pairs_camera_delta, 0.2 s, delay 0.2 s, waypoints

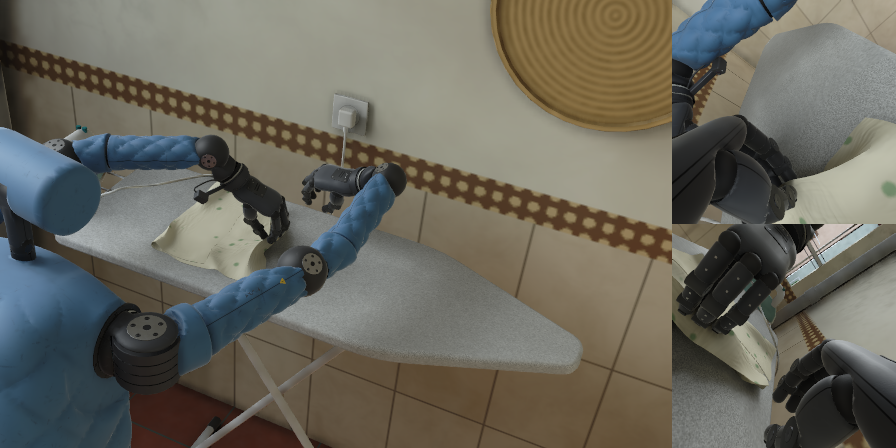R -38 -47 1815, -27 46 85, -82 -57 5, 23, tips 17 27 123, 25 66 125, 6 66 125, -14 66 121. L -149 23 1742, 2 72 70, -97 -15 18, 0, tips 17 -43 121, 25 -58 124, 6 -59 124, -13 -55 121. Camera 1930, 7 -82 -56

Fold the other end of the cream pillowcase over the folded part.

R: position x=+0 y=+0 z=-1 rotation rx=-0.7 ry=+0.4 rz=-0.4 grip=+1 thumb thumb_x=+0 thumb_y=-1 thumb_z=+0 index index_x=+0 index_y=+1 index_z=+0 middle middle_x=+0 middle_y=+0 middle_z=+0 ring ring_x=+0 ring_y=+0 ring_z=+0 | L: position x=-2 y=-17 z=-14 grip=+1 thumb thumb_x=+1 thumb_y=-6 thumb_z=-3 index index_x=+0 index_y=+6 index_z=-2 middle middle_x=+0 middle_y=+3 middle_z=-1 ring ring_x=+0 ring_y=+0 ring_z=+0
